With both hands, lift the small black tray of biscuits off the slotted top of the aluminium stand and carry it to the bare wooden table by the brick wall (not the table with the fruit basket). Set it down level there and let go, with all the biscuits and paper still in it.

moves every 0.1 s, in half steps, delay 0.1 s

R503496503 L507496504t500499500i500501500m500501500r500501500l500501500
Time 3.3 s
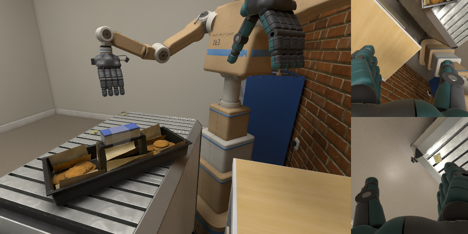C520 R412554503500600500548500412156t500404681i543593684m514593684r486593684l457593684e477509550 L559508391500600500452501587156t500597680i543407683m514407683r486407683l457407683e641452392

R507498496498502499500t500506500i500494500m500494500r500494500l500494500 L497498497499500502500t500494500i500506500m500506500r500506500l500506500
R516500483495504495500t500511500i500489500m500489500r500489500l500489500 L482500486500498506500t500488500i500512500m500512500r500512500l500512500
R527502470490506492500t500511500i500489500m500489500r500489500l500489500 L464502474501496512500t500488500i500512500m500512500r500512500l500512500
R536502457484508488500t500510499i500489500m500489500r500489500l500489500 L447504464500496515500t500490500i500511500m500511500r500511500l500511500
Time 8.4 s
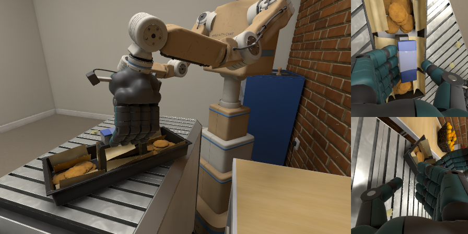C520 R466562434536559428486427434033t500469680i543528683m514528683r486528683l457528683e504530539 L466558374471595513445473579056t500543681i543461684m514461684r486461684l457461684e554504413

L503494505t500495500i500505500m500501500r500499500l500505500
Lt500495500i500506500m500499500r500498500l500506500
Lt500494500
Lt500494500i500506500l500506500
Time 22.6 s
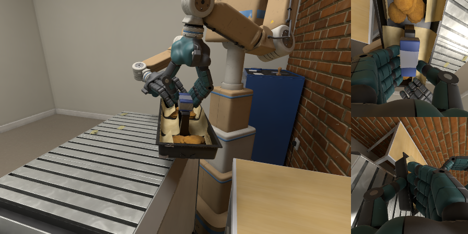C520 R504556454571534439492417445002t500478678i543505684m514505684r486505684l457505684e514498545 L513541407492599513401493487034t500529679i543470683m514470683r486469683l457470683e591500431

R557512545483492498500 L576528554507484496500
R557510545483494498500 L576526554508486498500t500481494i500510498
R560506546483494498500 L577524556506488498500
R558502549483496498500 L574520559505488497500
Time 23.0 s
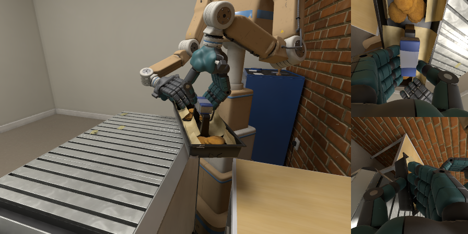C520 R515560464576532444496415447002t500478678i543506684m514506684r486506684l457506684e521502549 L527546417490598515402493480034t500529679i543469683m514470683r486469683l457470683e605505437

R559500553483498498500 L573518564505488497500
R559498553482498496500 L571514564505490497500
R562498554482500496500 L571514566505490497500
R564498555482502494500 L569516565505492497500
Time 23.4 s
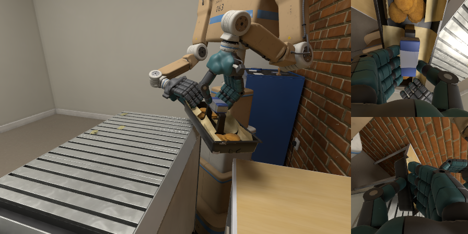C520 R529563477580530448499414449003t500478678i543507685m514507685r486507685l457507685e537509558 L544549432489598515404493473034t500529679i543469683m514469683r486469683l457470683e624510453

R566504555 L569522565507494494500
R567516551484506494500 L567532559507496494500
R565530541486506493500 L560548548507498494500
R556544525488508493500 L549564530507498494500
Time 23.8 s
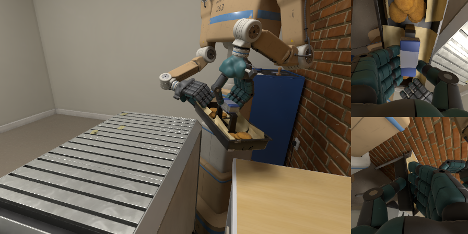C520 R544569489581527448498413450004t500477678i543507685m514507685r486507685l457507685e551512565 L559556443491598517404496473034t500529679i543469683m514469683r486469683l457470683e635510470

R541548506490510494500 L535568514507498496500
R528544495491510498500 L524564504507498496500
R518532489490508501500 L517550502
R510518491 L511534501504496499500
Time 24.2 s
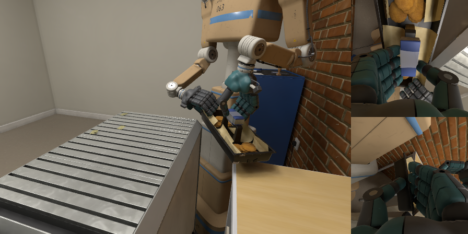C520 R550579491580527447496414449004t500477678i543507685m514507685r486507685l457507685e551512565 L564568444492598520403498475034t500529679i543469683m514469683r486469683l457470683e640509472

R506506492 L507520504
hold
R500490494489508499500
hold
